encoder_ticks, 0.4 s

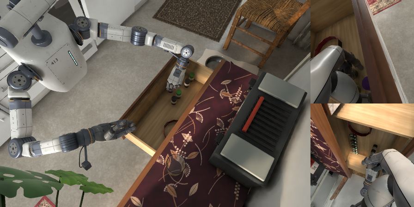R joints 50 47 -36 102 -83 54 -23, 533 -65 309, 50 83 25, 5 26 -96, 94, tips 16 -8 124, 21 101 126, 4 102 125, -13 102 122, -27 100 105. L joints 68 40 -53 33 97 -95 -88, 492 314 81, -15 3 -99, -17 98 5, 33, tips 15 -14 125, 15 -79 126, 7 -44 74, -10 -40 66, -21 -39 60. Torso joints 302. Camera 804 -212 1053, -29 35 -89, 81 58 -3
2622,2587,1638,3212,1099,2660,1787,94,16,-8,124,21,101,126,4,102,125,-13,102,122,-27,100,105,2825,2500,1440,2423,3147,962,1050,33,15,-14,125,15,-79,126,7,-44,74,-10,-40,66,-21,-39,60,302

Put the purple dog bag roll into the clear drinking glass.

2622,2586,1638,3212,1099,2660,1786,95,16,-8,124,21,101,126,4,102,125,-13,102,122,-28,101,104,2810,2477,1441,2377,3138,983,1012,27,15,-15,124,15,-78,125,7,-44,75,-10,-40,67,-21,-39,60,302
